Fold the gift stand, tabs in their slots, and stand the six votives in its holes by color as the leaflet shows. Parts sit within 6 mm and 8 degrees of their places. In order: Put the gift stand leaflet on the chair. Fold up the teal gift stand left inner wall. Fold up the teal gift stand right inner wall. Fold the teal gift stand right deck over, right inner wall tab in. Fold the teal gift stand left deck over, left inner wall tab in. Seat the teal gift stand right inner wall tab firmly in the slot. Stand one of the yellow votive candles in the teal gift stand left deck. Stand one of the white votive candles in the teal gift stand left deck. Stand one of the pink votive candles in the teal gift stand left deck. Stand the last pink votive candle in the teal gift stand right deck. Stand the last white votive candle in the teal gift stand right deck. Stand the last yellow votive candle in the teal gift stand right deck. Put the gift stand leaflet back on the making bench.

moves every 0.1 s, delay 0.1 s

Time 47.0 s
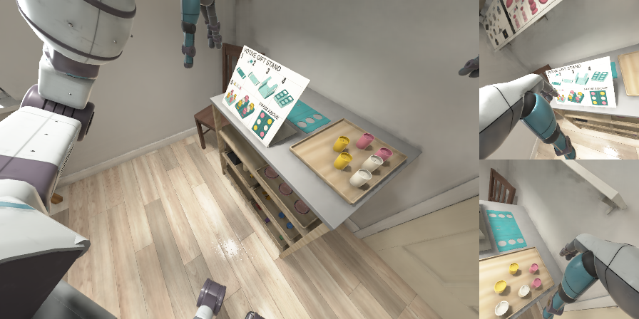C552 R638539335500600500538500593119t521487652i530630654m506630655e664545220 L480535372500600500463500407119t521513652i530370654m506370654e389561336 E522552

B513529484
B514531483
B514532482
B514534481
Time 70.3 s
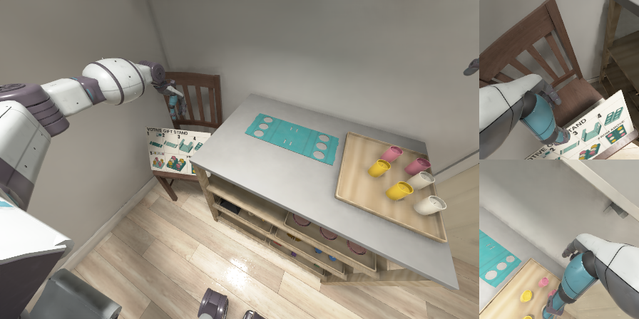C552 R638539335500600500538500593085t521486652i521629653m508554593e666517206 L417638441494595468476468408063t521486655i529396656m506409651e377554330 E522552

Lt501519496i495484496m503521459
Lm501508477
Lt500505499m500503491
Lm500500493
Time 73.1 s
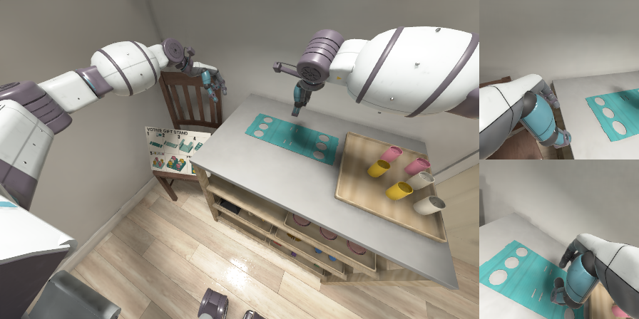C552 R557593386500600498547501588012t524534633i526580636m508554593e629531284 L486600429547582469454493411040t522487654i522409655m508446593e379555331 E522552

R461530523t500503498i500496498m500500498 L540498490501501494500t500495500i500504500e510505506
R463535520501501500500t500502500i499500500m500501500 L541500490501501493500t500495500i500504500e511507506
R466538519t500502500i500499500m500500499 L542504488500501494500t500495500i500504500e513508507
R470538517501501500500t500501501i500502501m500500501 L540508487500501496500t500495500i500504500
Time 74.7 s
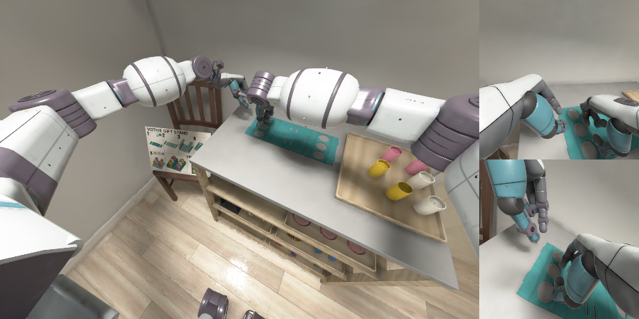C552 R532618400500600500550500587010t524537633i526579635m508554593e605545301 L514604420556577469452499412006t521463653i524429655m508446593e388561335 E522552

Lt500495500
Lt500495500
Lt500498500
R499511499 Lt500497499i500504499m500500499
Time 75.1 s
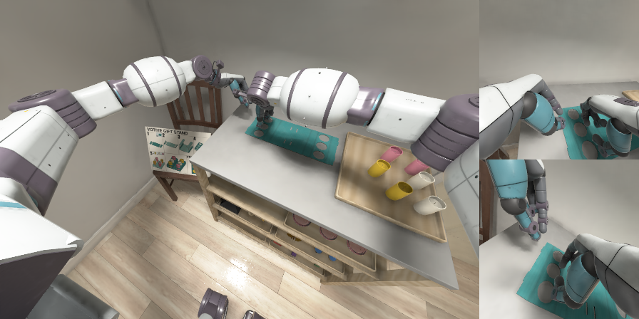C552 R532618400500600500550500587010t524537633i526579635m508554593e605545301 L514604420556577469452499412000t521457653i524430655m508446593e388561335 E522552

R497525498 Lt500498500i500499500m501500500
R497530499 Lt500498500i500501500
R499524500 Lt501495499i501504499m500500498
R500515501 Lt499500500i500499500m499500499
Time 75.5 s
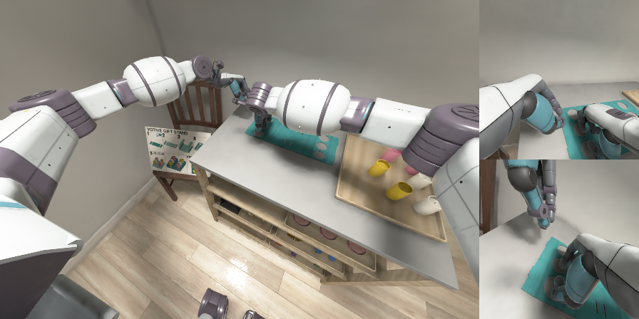C552 R532629400500600499550500587010t524537633i526579635m508554593e603551301 L514604420556577469452499412000t522454653i525432654m509445592e388561335 E522552

R501510500 Lt500501501m499500501
R500505500 Lm500500502
hold
Ri499501501
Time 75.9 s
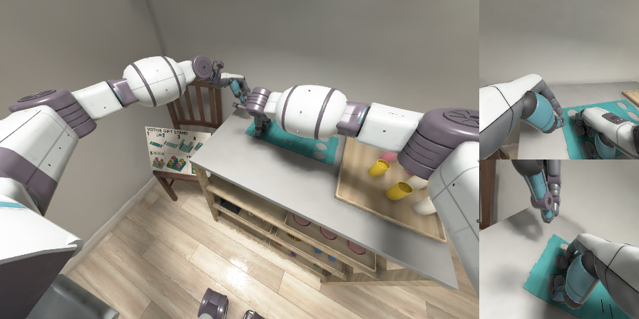C552 R532631400500600500550500587009t524537633i526579635m508554593e603552301 L514604420556577469452499412000t522455654i524429655m508445593e388561335 E522552

Rt500502500i500498501
Rt500505500i500496501
R500503499
R500503499i501496501
Rt500502500i501496501
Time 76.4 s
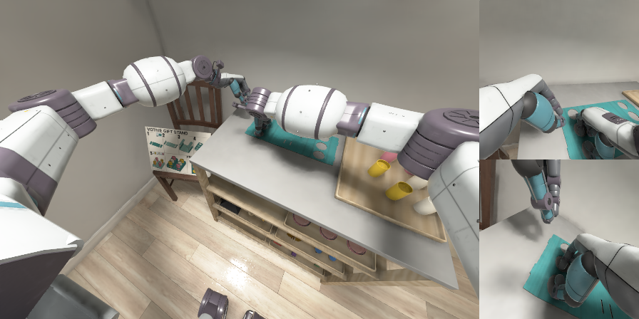C552 R532631400500600500550500587003t524541633i527575635m508554593e603552301 L514604420556577469452499412000t522455654i524429655m508445593e388561335 E522552

Rt500502500i500496501
Rt500503500i500496501
Rt500504500i500496501
R500502499t500499500i500500501 L498503501500500499500
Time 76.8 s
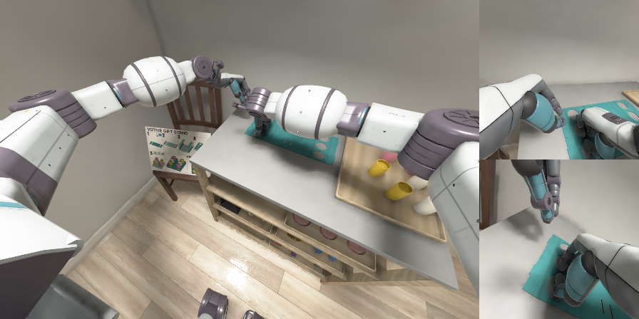C552 R532631400500600500550500587000t524543634i527571635m508554593e603552301 L514604420556577469452499412000t522455654i524429655m508445593e388561335 E522552

R500500500t500502498i500498499m500500499 L493511503499500498500
R499497501t501504497i501496498m500500496 L488519505498500497500
R495493503t501506497i501496497 L486522506498500496500
R491490505t500503498i500497498m500500496 L486522506498500495500
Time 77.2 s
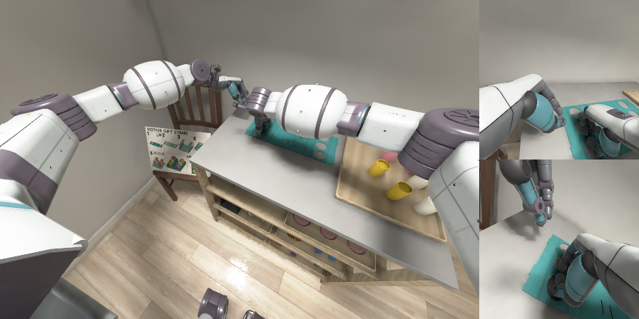C552 R532630400500600500550500587000t524543633i527570635m508554591e603552301 L511608421558575467452499412000t522455654i524429655m508445593e387564334 E522552

R489490506t500502499i500498499m500500496 L487522504498500495500e498512495
R487492506m500500496 L490523503498500496500
R486494507m500500496 L495524502
R487496507t500503499m500500497 L499523501
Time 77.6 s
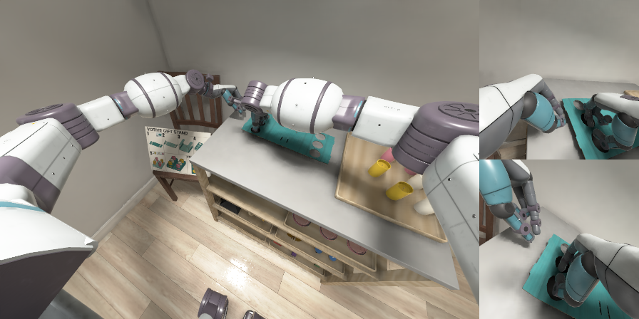C552 R527626402500600500550500587000t524543633i527570635m508554586e599550303 L506617423563570465452500413000t522455654i524429655m508445593e387569331 E522552

R490498505 L500519500
R494499503i500497499m500501499 L501513499
Rt500504499m500501499 L501507499
Rm500500499
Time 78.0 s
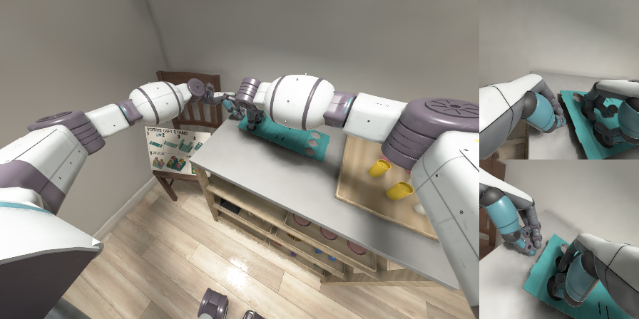C552 R523625405500600499550500587000t524543633i527570635m509555583e594549305 L506625422563569465452500413000t522455654i524429655m508445593e388574331 E522552

R500500500i501496498m500500499
Rm500500498
R500499500t501504498 L501500499
R500496500 L504500497
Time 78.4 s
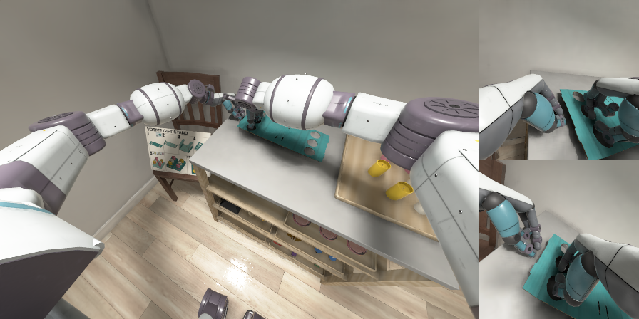C552 R523625405500600500550500587000t524544634i527570635m509555581e594549305 L506626422563569465452500412000t522455654i524429655m508445593e388574331 E522552

R500494500t500505498m500500499 L507500495
R500496500 L509501494
R501498500m500501499 L510502494
L509502495
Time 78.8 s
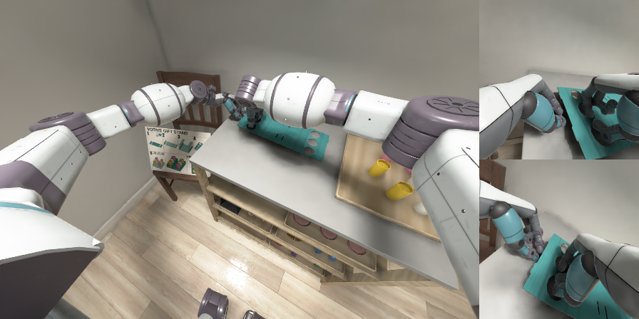C552 R523623405500600500550500587000t524544634i527570635m509555580e595548305 L509626421563569465452500413000t522455654i524429655m508445593e388574331 E522552

R500501501i501495498m500500499 L506501496t499500499
R500503501 L503501497
R500504500t500503498i500497498 L501501499
Rt500501500i500499500
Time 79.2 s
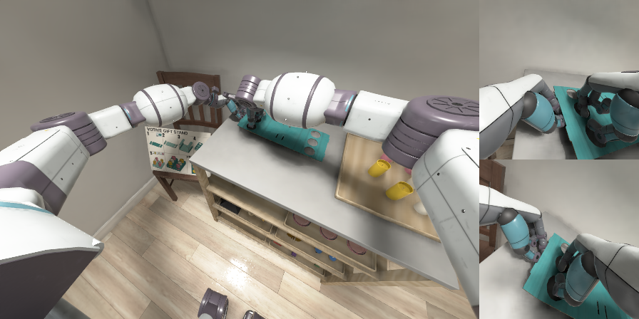C552 R523624405500600500550500587000t524543634i528570636m509556579e595549305 L511626419563569465452500412000t522454653i524429655m508445593e389574331 E522552

Rt500500499i500501500m500500501 Lt498501500
Rt500499500
Ri500502500
Rt500498500i500502500 Lt498501501
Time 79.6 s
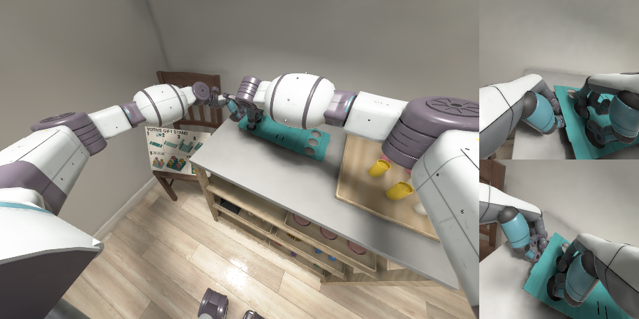C552 R523624405500600500550500587000t524543634i527571635m509556579e595549305 L511626419563569465452500412000t522454653i524429655m508445593e389575331 E522552

Rt500496500i499505500
Rt500493500i499508500m500499505
Rt500494500i499508500m500500507
Rm500500507
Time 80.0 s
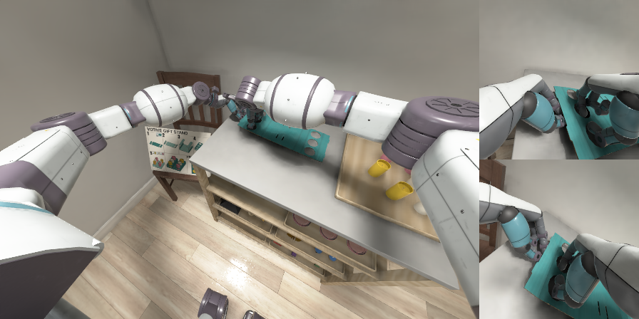C552 R523624405500600500550500587009t524537634i527578635m509555583e595549305 L511626419563569465452500412000t522454653i524429655m508445593e389574331 E522552

Rm500500507
Rm500499506 Lt498502500
R500498500
R500492500m500500502
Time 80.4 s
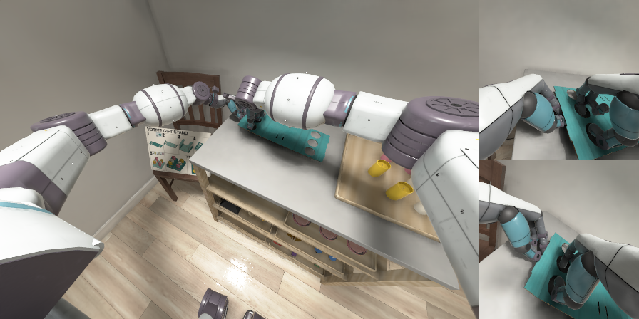C552 R523624405500600500550500587012t524535634i526581635m509554591e595549305 L511626419563569465452500413000t522454653i524429655m508445593e389574331 E522552

R501487500500500501500
R501483498502501504500
R501483497504501508500
R501486497507500512500
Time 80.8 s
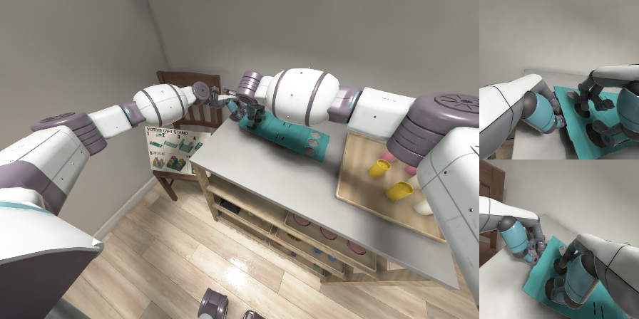C552 R523618404496600502550500586013t524535634i526581635m509554593e599547303 L511626419563569465452500413000t522454653i524429655m508445593e389574331 E522552

R501490498507500513500
R501496499504500509500
hold
Lt499502500
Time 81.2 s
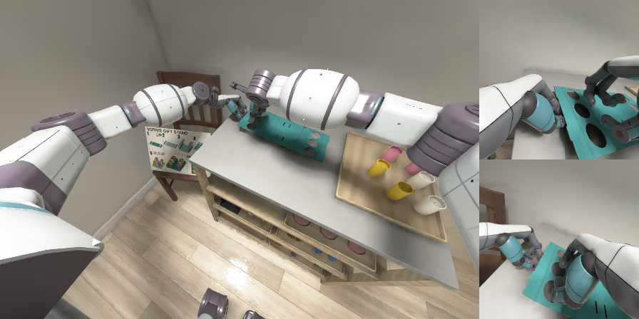C552 R522614404482598510550501587013t524535634i526581635m509554593e606549300 L511626419563569465452500412000t521454653i524429655m508445593e389574331 E522552

hold
R500500500 Lt498503501
hold
Rt501499502i499503504
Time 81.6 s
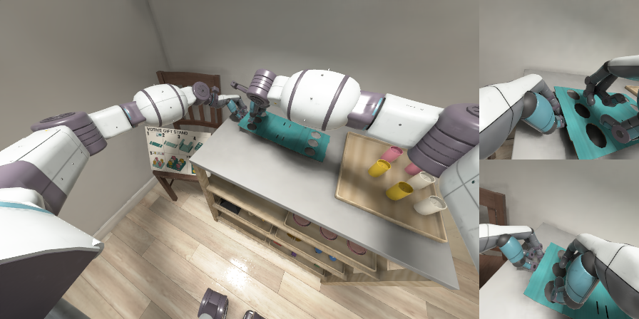C552 R522614404482598510550501587013t524535634i526581635m509554593e606549299 L511626419563569465452500412000t522454653i524429655m508445593e389575331 E522552

Rt501489512i497514514
Rt501476518i496532518
Rt500460515i497536512
Rt500466506i499527502
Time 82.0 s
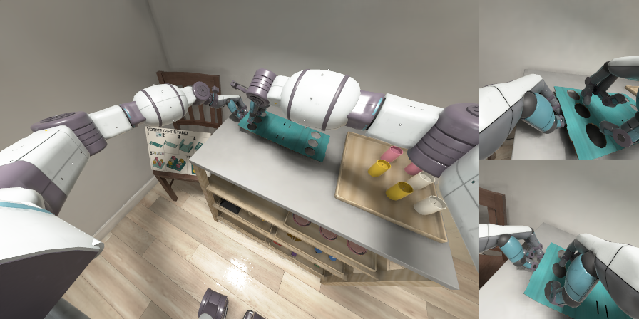C552 R522614404482598510550501587045t525516650i522608654m509554593e606549299 L511626419563569465452500412000t522454653i524429655m508445593e389574331 E522552

Rt497480500i500512499
Rt497491498i500507498
Lt498502500
hold
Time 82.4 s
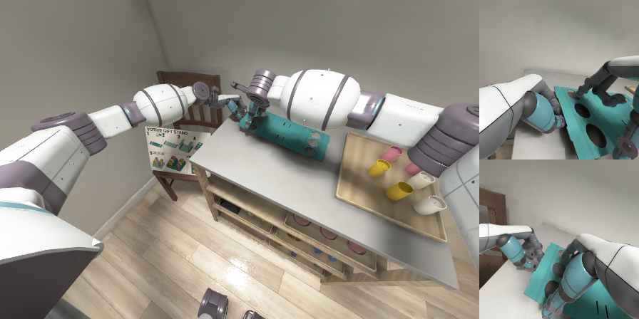C552 R522614404482598510550501587084t522487652i521628653m509554593e606549299 L511626419563569465452500412000t521454653i524429655m508445593e389574331 E522552

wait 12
Lt497502501
hold
hold
hold
hold
hold
Lt498502500
Rt500501500i500495502
R504501505503499504500t500504501i500490502
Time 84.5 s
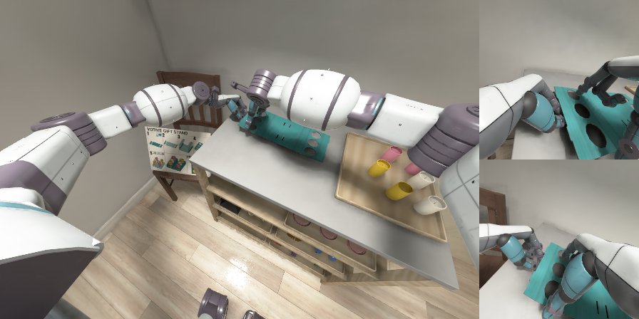C552 R522614404482598510550501587085t522486652i521629653m509554593e606549299 L511626419563569465452500412000t521454654i524429655m508445593e389574331 E522552

R509503511507499511500t500507501i500490501
R512505513509499516500t500509501i500494500
R511504513509499517500t500510500i500495500
R508503510507500513500t499510500i500494500
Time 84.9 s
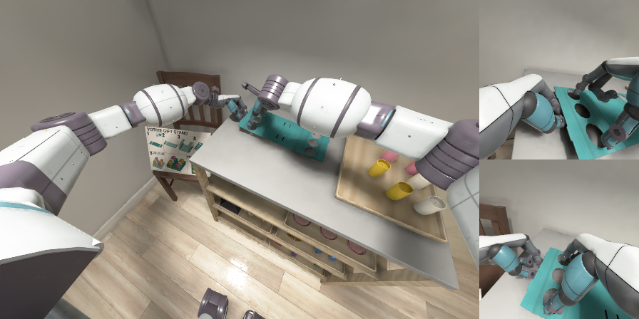C552 R525615409464591519548501588068t522497653i521617654m509554593e614557293 L511626419563569465452500412000t521454653i524429655m508445593e389574331 E522552

R505503506505500508500t499510500i500494500 Lt498502500
R502503503503500504500t500506500i500494500
Rt500505500i500495500
Rt500505500i500494500
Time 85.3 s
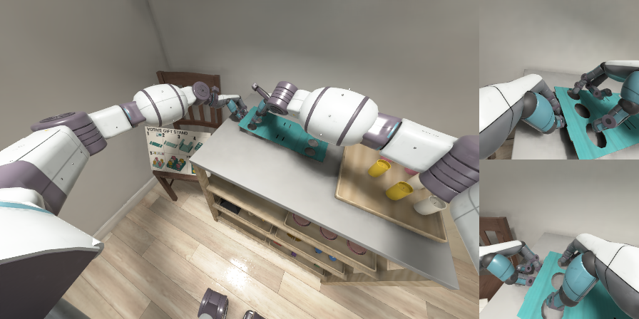C552 R526616411457587524548500587055t521507653i522609654m509555593e616560291 L511626419563569465452500412000t521454653i524429655m508445593e389574331 E522552

Rt500500501i500499500
Rt500502500i500497500
Rt500505500i500494500
Rt500509499i500491500
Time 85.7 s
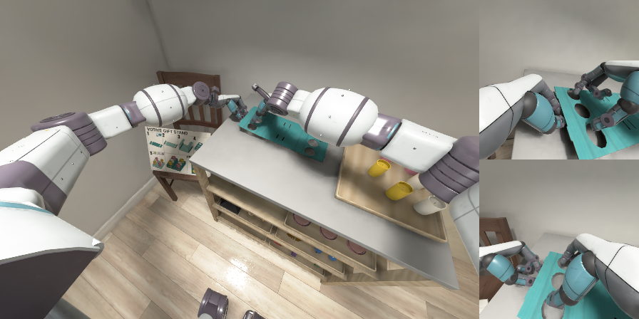C552 R526616411457587524549500587050t521509654i522605654m509554593e616560290 L511626419563569465452500412000t521454653i524429655m508445593e389574331 E522552

Rt500510500i500490500
Rt500511500i500490500
Rt500510500i501490500
Rt500508500i500496500
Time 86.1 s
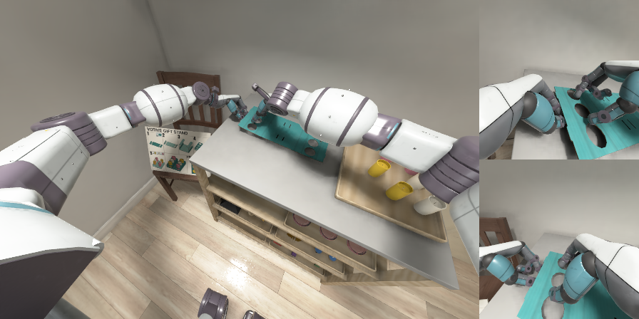C552 R526616411457587524549500587029t521523653i522591654m509554593e616560290 L511626419563569465452500412000t521454653i524429655m508445593e389574331 E522552

Rt500502500i500497500
Rt500502500
Rt501505499i501493499m500500499
Rt500499500i500501500m500500501
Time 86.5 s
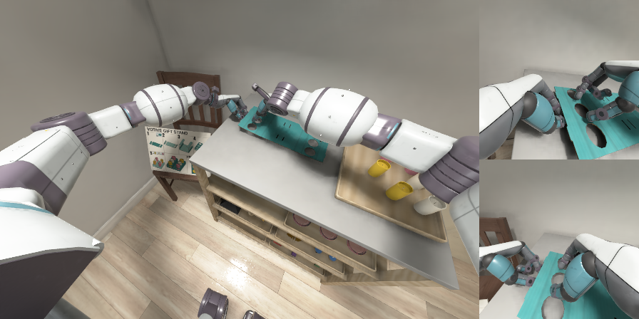C552 R526616411457587524549500587022t521528653i522587654m509554592e616560290 L511626419563569465452500412000t521454653i524429655m508445593e389574331 E522552

Rt500501500i500499500m500500501
R499505501t500499501i500502501
R498512501
R498517500
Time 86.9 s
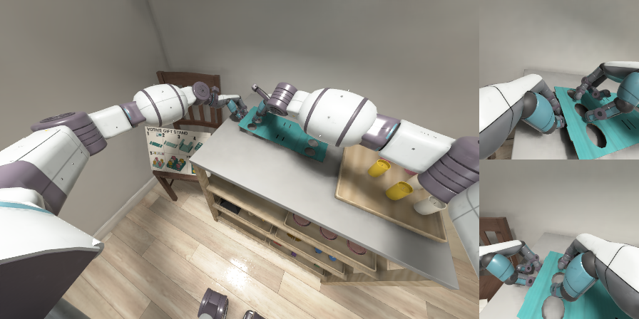C552 R526618411457587524549500587023t521528654i523588655m509554593e615562291 L511626419563569465452500412000t521454653i524429655m508445593e389575331 E522552

R499517499
R500516499
R500516499t500500499
R500516499 Lt497502500i500501500
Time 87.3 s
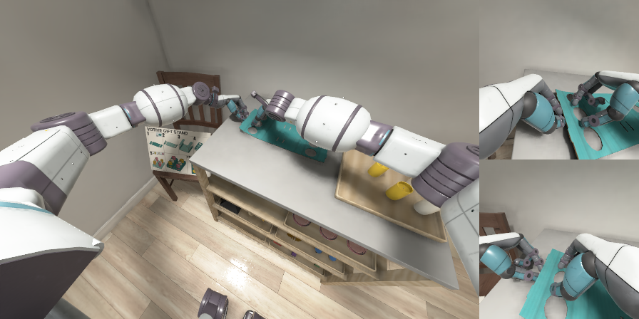C552 R526624411456587524548500588022t523529653i523588655m509554593e615565290 L511626419563569465452500412000t522454653i524428655m508445593e389575331 E522552

R500518500t498499500 Lt498500500i500502500
R500516501i499499500 Lt500496499i501506498m500500498
R500514501499500500500t497500500 Lt500493498i501509497m500501496
Rt496500500 Lt500495499
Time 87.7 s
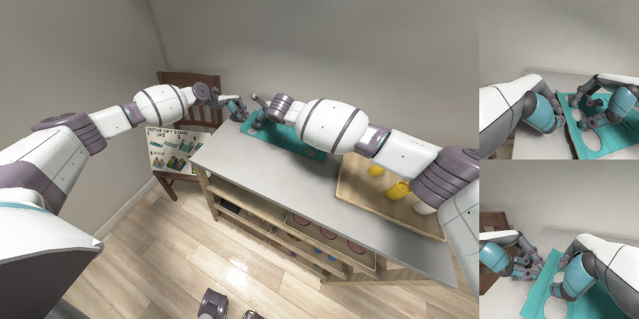C552 R526625412456587524548500588023t523528653i523588655m509554593e615566290 L511626419563570465452500412000t522450652i524430655m508446591e389575332 E522552

Ri498499499 Lt500497499i501506498m500500496
Lm500500496
Rt495500500 Lt500499500i501504499m500500496
Rt497501500i499499500 L504499500m500500496
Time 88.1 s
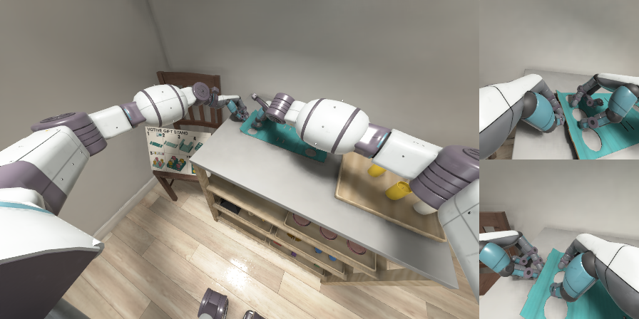C552 R526625412456586524548500588023t523528653i522588654m509554593e615566290 L511626419563570465452500412000t522449652i525431654m509446586e389575331 E522552

Rt499506499i501494499m500500497 L508498499501501501500t499500500i501503499m500500496
Rt499512498i501488498m500499496 L510495498501501502500t500501500m500499497
Rt500515497i502485497m500499496 L510494497501501502500t500502500i500501500m500499500e501489505
Rm500500496 L510494497501500502500t500501500m500500502e500489504
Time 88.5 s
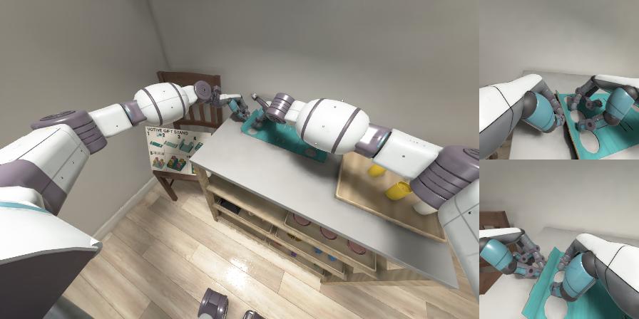C552 R526625411456587523548501588016t524530652i523580653m509554590e615566290 L513625419561571466451500413000t522450652i525432654m509445582e390574332 E522552

Rt497496501i499510502m500500503 L510494497501500502500t500499500i500502500
Rt495491502m500500503 L511496496501501502500t500499500
Rt493489502i498511502 L512497495501501502500t500504501i500499500m500500504
Rt492489502i498510502m500501502 L511498496i500498500m500499508
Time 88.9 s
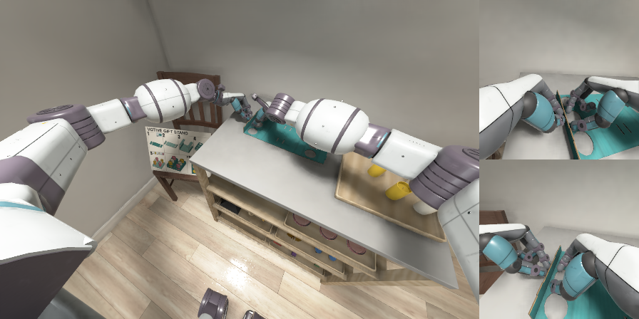C552 R526626411456587523548501588012t526534652i524579653m509554591e615566290 L517623417559574467451500413000t522451652i524431655m509446585e390570334 E522552

Rt492488502i498511502 L509498497t500503501m500500507
Rt491487502i498513502 L502499501m500500505
Rt491486502i498514502 L493499506
R500509501t490485502i498516503 L487501509500500500500i500499501
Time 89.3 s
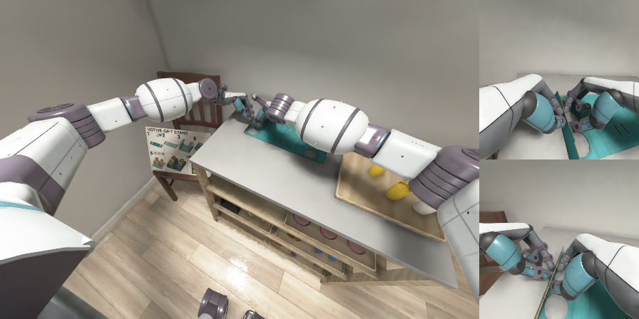C552 R526626412456586524548501588013t525534652i523580653m509554593e615566290 L516622417558574467451500413000t522454653i524430655m509446593e390570334 E522552

R499504501t489484502i497517503 L485503510
R502498500501501500500i498513502 L488505508
R507493497502501502500t491490500i498507500 L491506506
R516490492502500504500t500501499i500499499 L496503502i500501499
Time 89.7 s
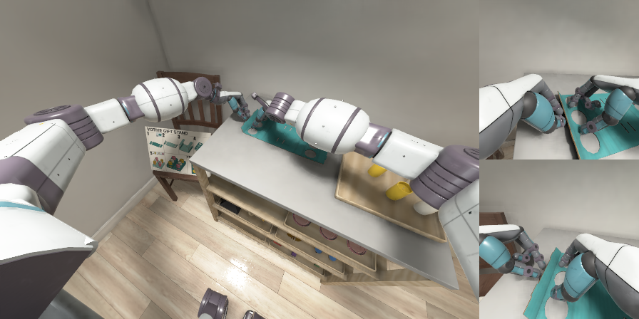C552 R527624411455586525549500587037t514519654i521597656m509555593e616566288 L511623419558574467451500413000t522454653i524429656m509446593e389570332 E522552

R523491487502499504500t506508499i501492499 L499500500
R526498486503500504500t507509499i501492499
R523505487503500504500i501494500
R516511491501500503500e514505485
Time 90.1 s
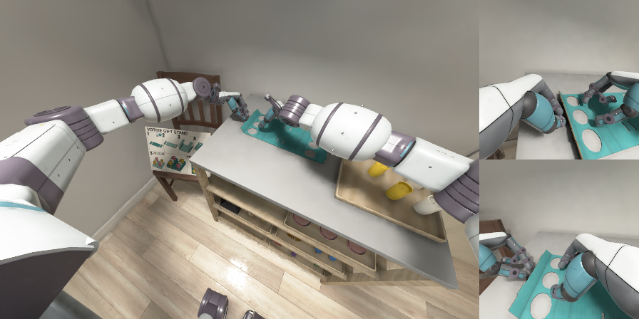C552 R536622406450582528549500587024t521527653i522589655m509555593e626568280 L511623420558574467451500413000t522454653i524430655m509446593e388571332 E522552

R508514496
R502514498
R500512499
R500512499
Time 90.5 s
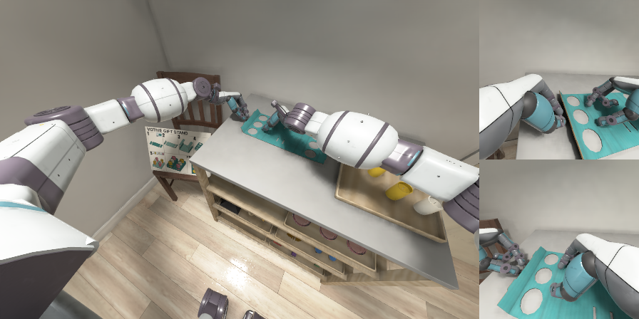C552 R539625405449581529549500587023t523528653i523588655m509555593e628569278 L511623420558574467451500413000t522454653i524430655m509446593e388571333 E522552

R500512500t498500500i499499499
hold
Rt496499500
hold
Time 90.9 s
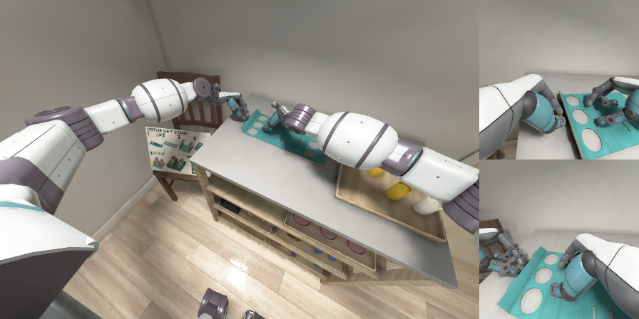C552 R539625405448581529549500587023t523529653i523589655m509555593e628569278 L511623420558574467451500413000t522454653i524430655m509446593e388571333 E522552

Ri498498500
Rt495499501
L501502503
Rt495499501
Ri499498499 L500502502
Rt494498500
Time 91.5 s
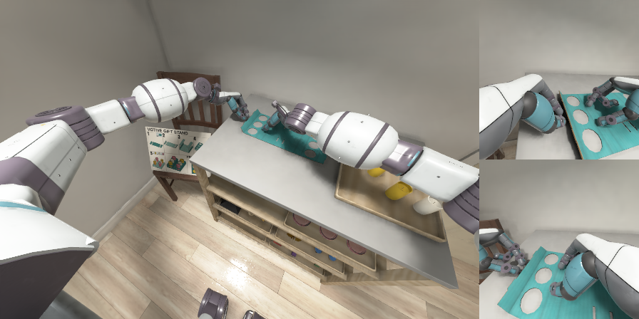C552 R539625405448581529549500587022t523529654i522588655m509555593e628569278 L511623420558574467451500413000t522454653i524430655m509446593e389571333 E522552

hold
Rt493498500 L501502501
L505502501500502500500
Rt492498499 L508502501500503500500
R499512500500500499500t492497499i499498500 L510502500501502502500e506496505
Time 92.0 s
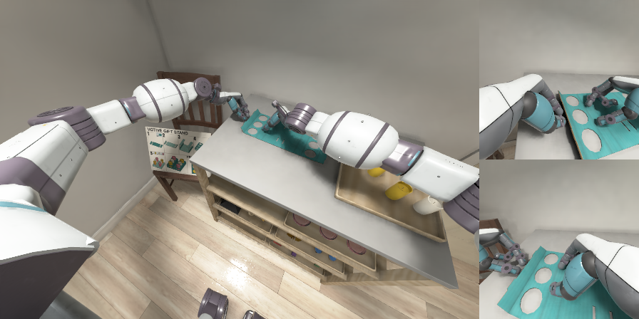C552 R539625405448581528549501587022t523529654i522588654m509555593e628569278 L513624420558574466449500414000t522454653i524430655m509446593e390572334 E522552

Rt491497499 L510499497502501503500e503491505
L511490495
Ri499500501 L511484494500500501500
Rt490498500 L514479492
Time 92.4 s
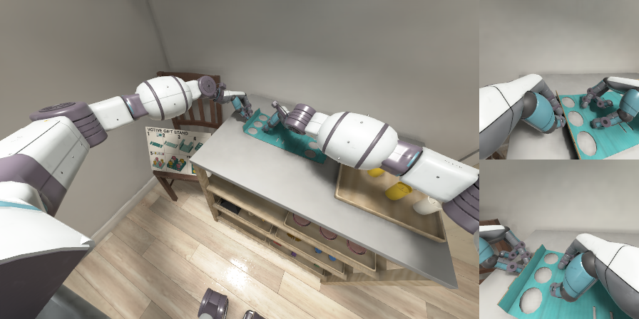C552 R539626405448581529549500587022t523528653i522587654m509555593e628569278 L516621418555576467449500414000t522454653i524429655m509446593e391569335 E522552

Ri498500501 L518479490
L522482488i500501500
L524487487
Rt490497500i498501500 L523491488e506494506
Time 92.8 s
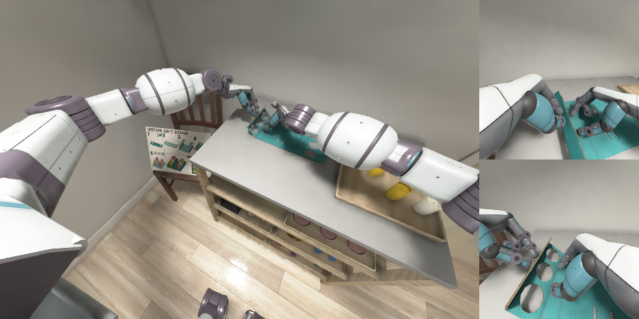C552 R539625405449581529549500587021t522529653i522586655m509555593e628569278 L524612414555577467449500414000t522454653i524429655m509446593e392565337 E522552

Ri498501499 L516495492
L500502503
Ri499501499 L485507511
L478513515i500499501
